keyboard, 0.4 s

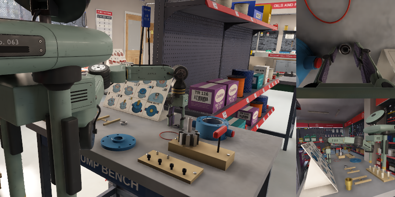R 149 378 1060, 0 100 0, -79 0 61, 46. Base. Camera 399, 1 24 97, 100 -3 0

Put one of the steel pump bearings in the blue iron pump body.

> a1 s1 x9
